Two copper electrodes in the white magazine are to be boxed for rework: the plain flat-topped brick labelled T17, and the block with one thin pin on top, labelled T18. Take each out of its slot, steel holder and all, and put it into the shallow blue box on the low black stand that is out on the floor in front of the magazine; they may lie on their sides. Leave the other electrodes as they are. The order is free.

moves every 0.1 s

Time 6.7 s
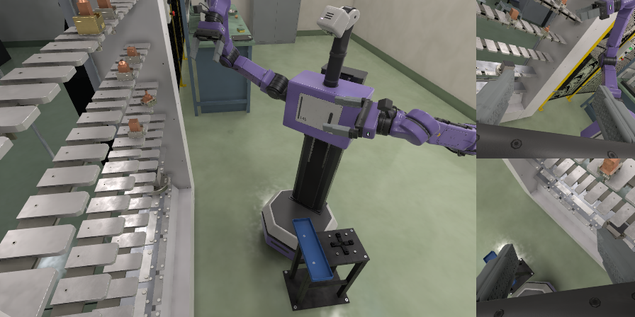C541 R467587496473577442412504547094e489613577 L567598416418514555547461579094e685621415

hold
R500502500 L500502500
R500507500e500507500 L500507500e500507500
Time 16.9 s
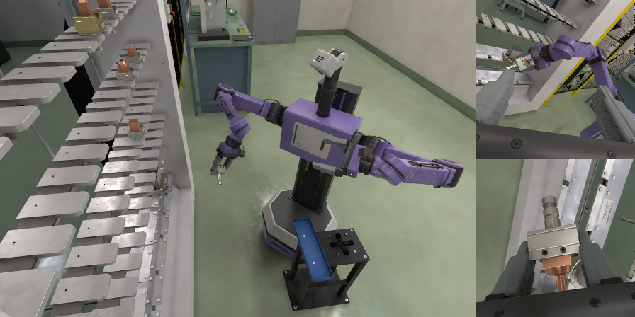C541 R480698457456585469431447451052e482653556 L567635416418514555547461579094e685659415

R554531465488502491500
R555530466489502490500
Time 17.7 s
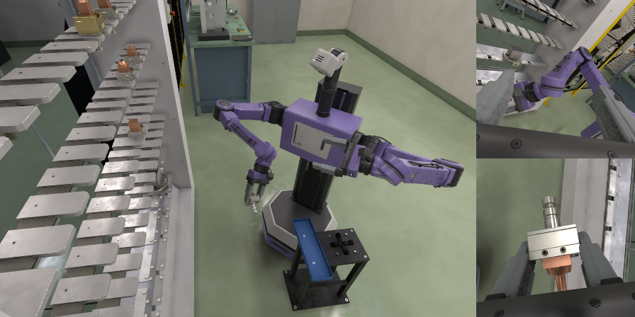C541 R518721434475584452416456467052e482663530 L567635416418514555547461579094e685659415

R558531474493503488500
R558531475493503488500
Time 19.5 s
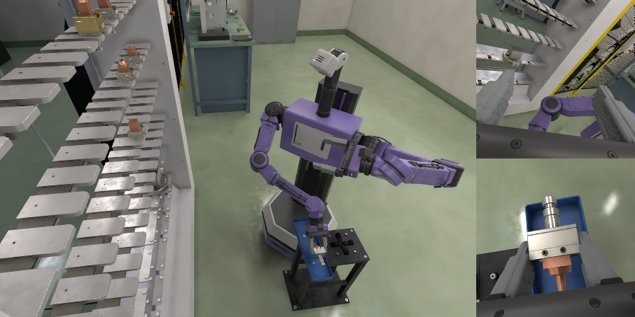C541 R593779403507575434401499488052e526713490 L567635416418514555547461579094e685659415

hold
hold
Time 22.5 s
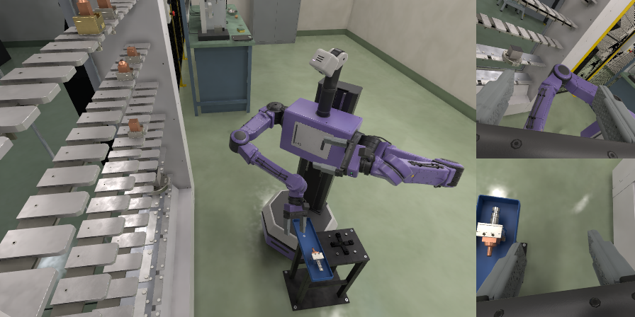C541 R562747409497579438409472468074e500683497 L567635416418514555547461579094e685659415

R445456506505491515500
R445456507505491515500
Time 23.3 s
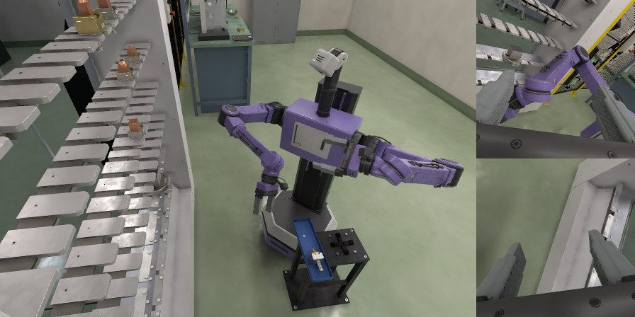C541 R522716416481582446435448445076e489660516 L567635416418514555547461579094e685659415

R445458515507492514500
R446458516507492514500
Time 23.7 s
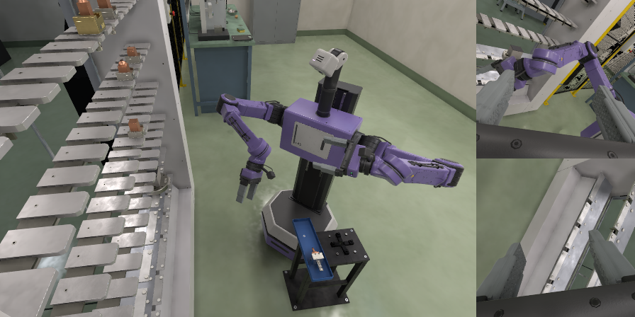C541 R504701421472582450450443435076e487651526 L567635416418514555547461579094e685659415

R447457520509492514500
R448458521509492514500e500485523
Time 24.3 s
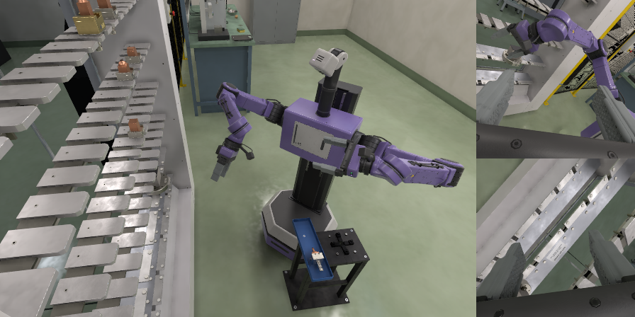C541 R477679433459581459475447419076e488643538 L567635416418514555547461579094e685659415

R450455526511494517500
R451455526511494518500
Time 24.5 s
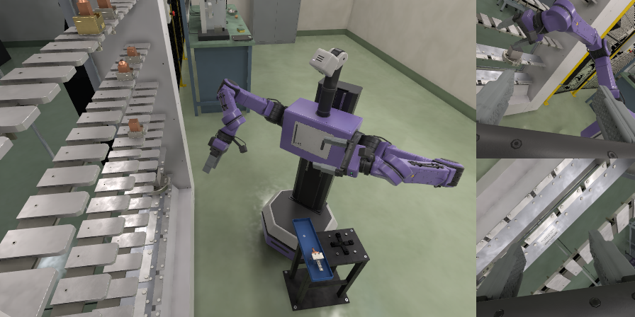C541 R470674436454580462481449416076e489640541 L567635416418514555547461579094e685659415

R452455526512494519500
R453455526512494519500
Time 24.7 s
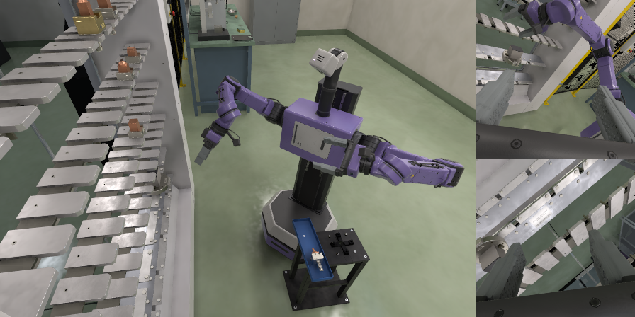C541 R460664442446577466492454411076e490637543 L567635416418514555547461579094e685659415

R455455527514495519500
R456455527514495518500
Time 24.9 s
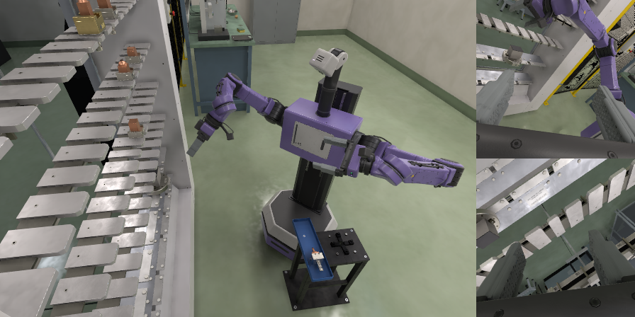C541 R454658445440574468498459409076e492634545 L567635416418514555547461579094e685659415

R458456527516496517500
R459456526516497517500
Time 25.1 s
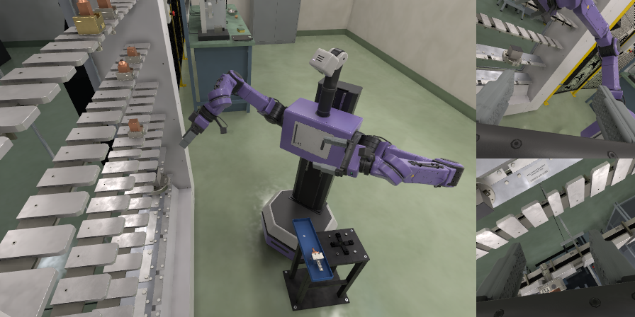C541 R445649451432569474507470405076e494632546 L567635416418514555547461579094e685659415

R460458525517497516500
R459459524518498515500
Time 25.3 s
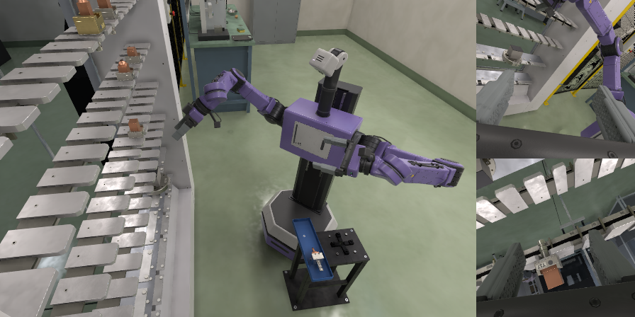C541 R438641455426564479511480403076e496630546 L567635416418514555547461579094e685659415

R456466520516498513500
R453474514513499511500
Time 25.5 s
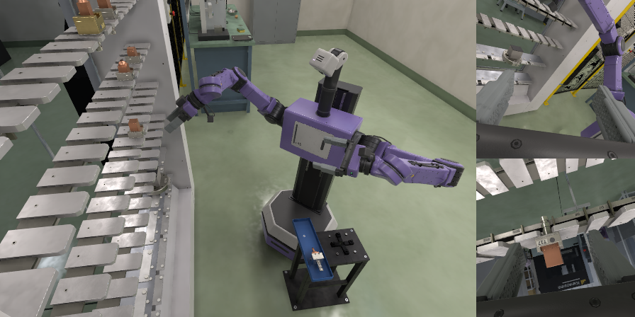C541 R432636459423561483513489401076e498628544 L567635416418514555547461579094e685659415

R458487507508499508500
R467496501
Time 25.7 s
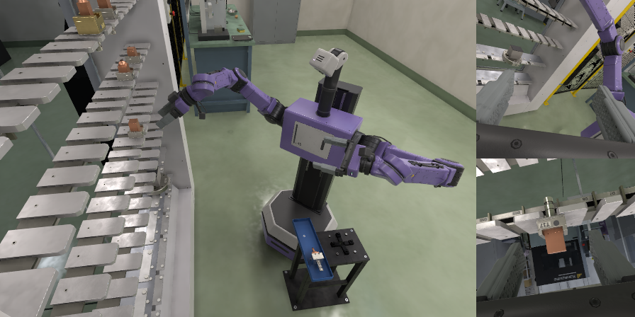C541 R424632461419558487514497401076e498628541 L567635416418514555547461579094e685659415

R481501499
hold
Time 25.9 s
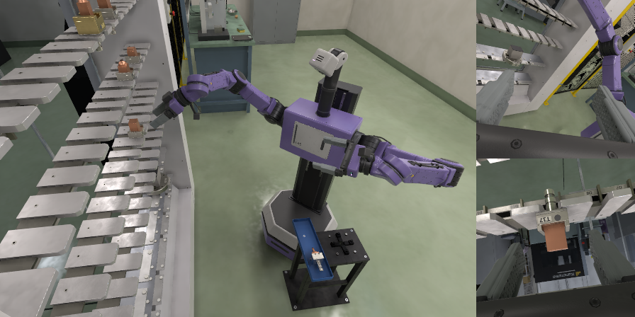C541 R418632461418556488514500401076e497629539 L567635416418514555547461579094e685659415

hold
hold
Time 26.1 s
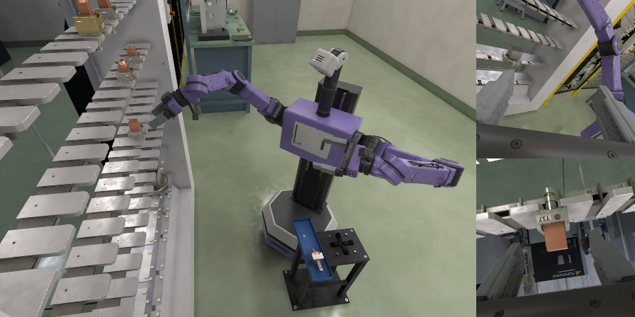C541 R418632461418556488514500401076e497630539 L567635416418514555547461579094e685659415

hold
R493504499
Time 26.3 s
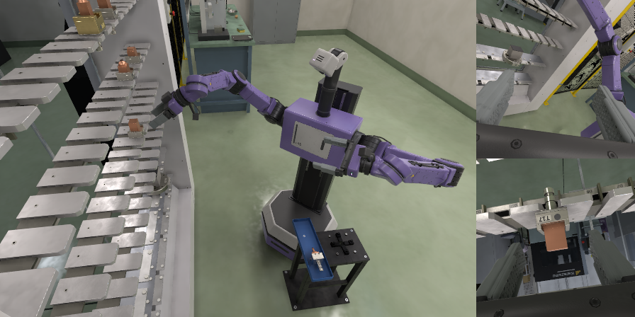C541 R418632461418556488514500401076e497630539 L567635416418514555547461579094e685659415

R485510499500501500500
R474517499
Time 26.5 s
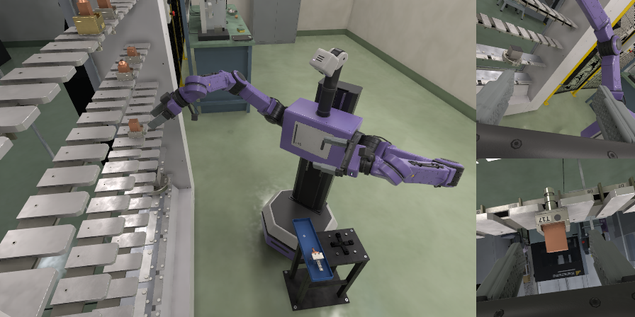C541 R416633461418556488514500401076e496630538 L567635416418514555547461579094e685659415

R468522498
R467522498500501500500
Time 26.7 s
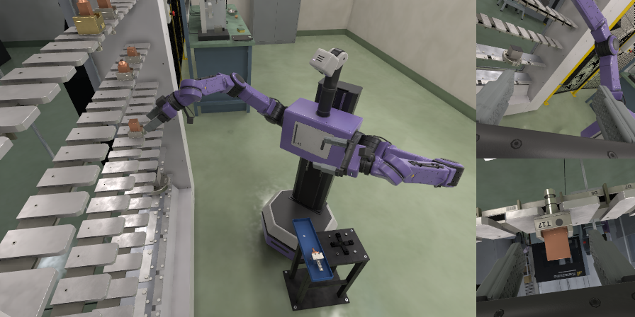C541 R410636461418556489513500401076e495633536 L567635416418514555547461579094e685659415

R472520498
R478515498
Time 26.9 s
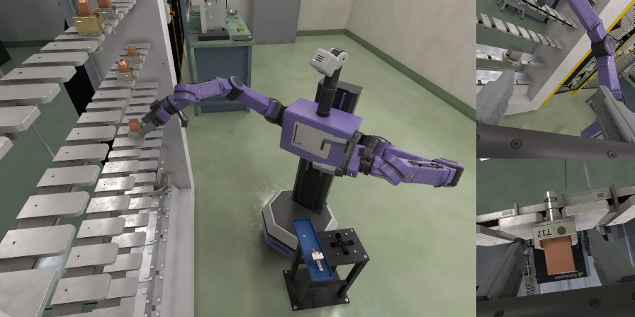C541 R405640461418556489513500401076e493635533 L567635416418514555547461579094e685659415

R484512498
R490507498
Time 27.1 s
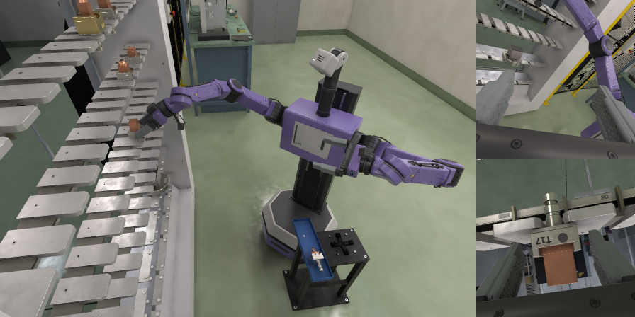C541 R402642460418556489513500401076e493637531 L567635416418514555547461579094e685659415

R495503499
hold
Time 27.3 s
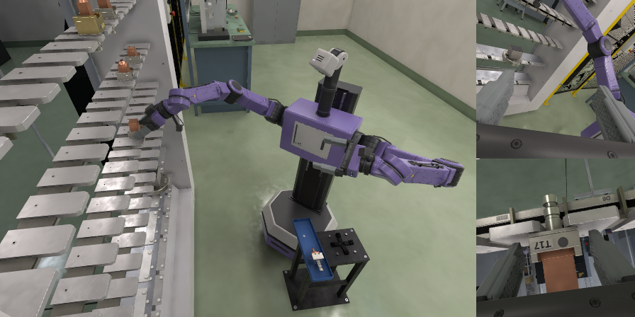C541 R400643460418556489513500401076e492638531 L567635416418514555547461579094e685659415

hold
hold
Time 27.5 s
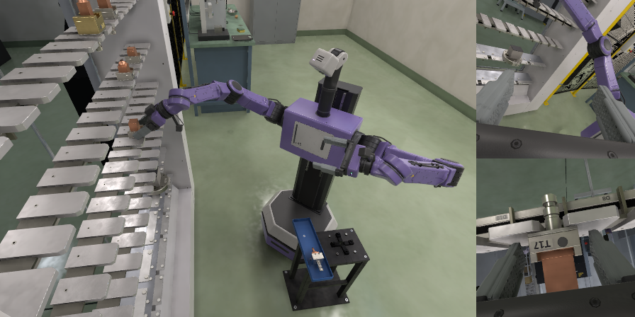C541 R400643460418556489513500401076e492638531 L567635416418514555547461579094e685659415

R500500500500500500460
R500500500500500500460
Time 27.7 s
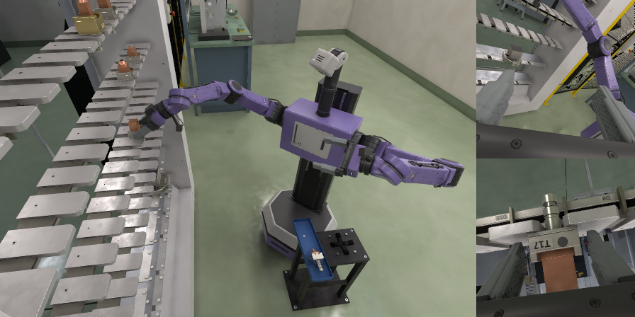C541 R400643460418556489513500401057e492638531 L567635416418514555547461579094e685659415

R500500500500500500460
R500500500500500500490
R500499500500500500490
R500496500500500500490
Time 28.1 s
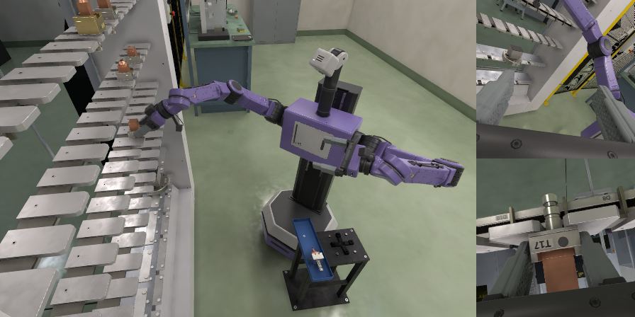C541 R400643460418556489513500401055e492638530 L567635416418514555547461579094e685659415

R500494500
R500491500
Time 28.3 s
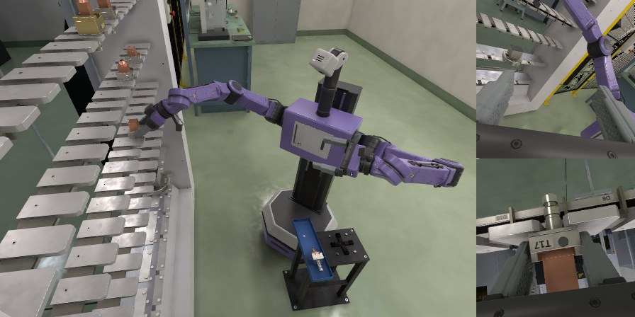C541 R400643460418557489513500401055e493638530 L567635416418514555547461579094e685659415

R501490500
hold
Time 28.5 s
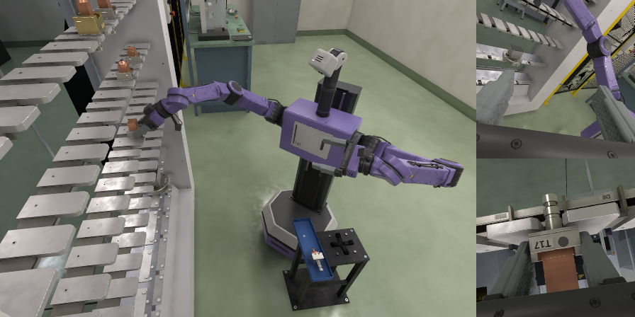C541 R399643460419557490513500401055e493638529 L567635416418514555547461579094e685659415

hold
R503493501
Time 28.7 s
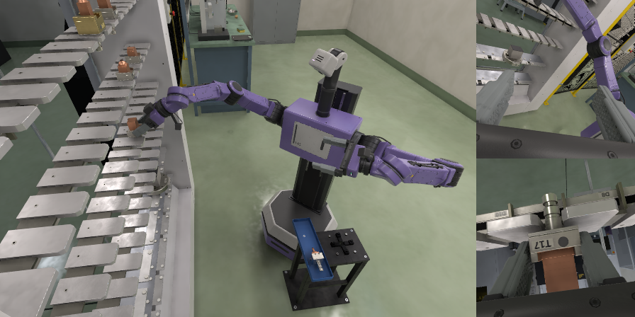C541 R400642460418557489513500401055e493638529 L567635416418514555547461579094e685659415

R503494501500500502500
hold
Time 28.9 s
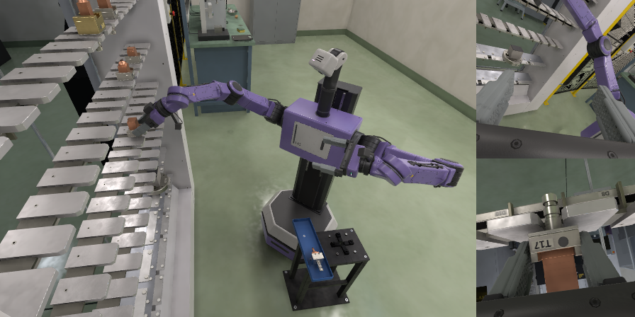C541 R400641460418557489513500401055e493638529 L567635416418514555547461579094e685659415

hold
hold
